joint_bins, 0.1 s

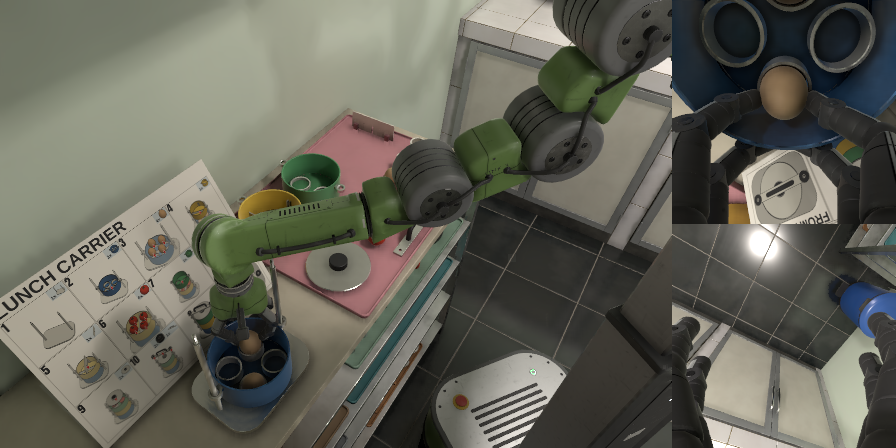R joints 32 -23 73 60 124 143 27, 409 -397 201, 0 0 -100, 42 91 0, 126, tips 18 -74 147, 18 74 147, -18 74 147, -18 -74 147. L joints 78 11 44 29 153 101 -30, 198 671 60, 7 -2 -100, 18 98 -1, 30, tips 18 22 147, 18 -24 147, -18 -12 143, -18 12 144. Torso joints 847. Base. Camera -333 711 859, 64 -26 -72, -37 -93 0

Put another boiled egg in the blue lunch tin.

128 128 128 128 128 128 128 255 128 128 128 128 128 128 128 128 128 128 128 128 128 128 128 128 128 128 128 30 128 128 128 128 128 128 128 128 128 128 128 128 128 128 128 128
